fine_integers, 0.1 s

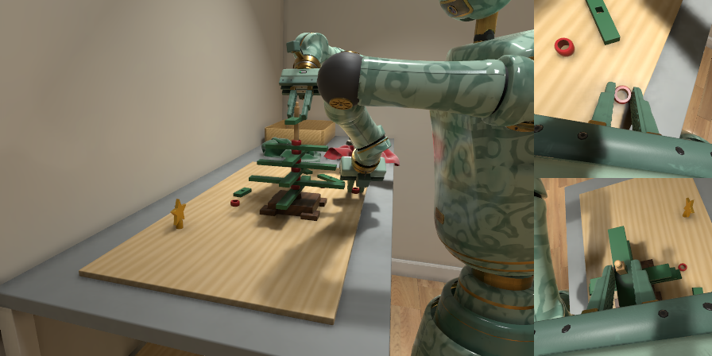R 498 -30 247, 13 67 -73, 98 -20 -1, 23. L 335 -168 28, 5 -68 -73, -100 -6 -1, 21. Base. Camera 467 888 341, 11 -96 -26, -99 -11 0
49811,-3017,24679,-19798,-16161,-7642,2311,33499,-16811,2845,18463,-17453,7375,2148,0,0,0

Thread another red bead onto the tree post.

49774,-3035,21848,-19797,-16151,-7644,12,33542,-16805,2845,18463,-17454,7379,0,0,-5,3
